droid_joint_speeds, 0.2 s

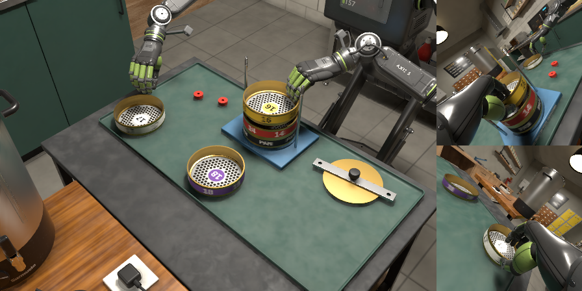R joints 72 54 -82 60 134 -31 -60, 663 -345 75, 34 23 -91, 76 50 41, 34, tips 15 22 124, 21 71 125, 4 71 125, -12 71 122, -27 74 109. L joints 52 41 -67 135 14 -67 57, 440 28 130, 40 -24 -88, -76 45 -47, 0, tips 16 -41 124, 22 -57 125, 4 -51 125, -13 -54 121, -27 -63 109. Torso joints 409. Camera 1241 614 899, -47 -54 -70, -73 68 -3

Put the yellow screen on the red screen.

[0.00, 0.00, 0.00, 0.00, 0.00, 0.00, 0.00, 0.64, 0.000, 0.000, 0.000, 0.000, 0.000, 0.000, 0.000, 0.000, 0.000, 0.000, 0.000, 0.000, 0.000, 0.000, 0.000, -0.14, 0.04, -0.03, -0.01, -0.21, 0.13, 0.03, 1.00, 0.000, 0.000, 0.000, 0.000, 0.000, 0.000, 0.000, 0.000, 0.000, 0.000, 0.000, 0.000, 0.000, 0.000, 0.000, 0.000]
